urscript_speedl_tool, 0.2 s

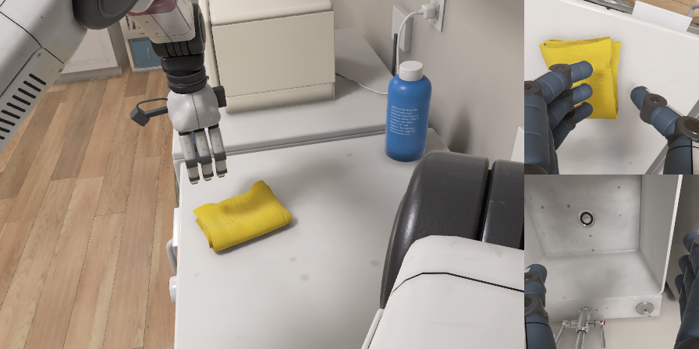R 66 354 104, 0 100 0, -11 0 99, 126, tips 0 -75 145, 23 74 147, 0 74 147, -23 74 147. L -146 485 718, 0 100 0, -28 0 96, 37, tips 0 28 145, 23 -27 147, 0 -27 146, -23 -26 146. Camera 901, -6 58 81, 100 9 0

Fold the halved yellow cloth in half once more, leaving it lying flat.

speedl(in_tool([0.000, 0.000, 0.000, 0.00, 0.00, 0.00]), a=5) # right
rq_move(0) # right
set_thumb([0.000, 0.000, 0.000]) # right
set_index([0.000, 0.000, 0.000]) # right
set_middle([0.000, 0.000, 0.000]) # right
set_ring([0.000, 0.000, 0.000]) # right
speedl(in_tool([0.056, 0.011, -0.158, 0.00, 0.00, 0.00]), a=5) # left
rq_move(180) # left
set_thumb([0.000, 0.000, 0.000]) # left
set_index([0.000, 0.000, 0.000]) # left
set_middle([0.000, 0.000, 0.000]) # left
set_ring([0.000, 0.000, 0.000]) # left
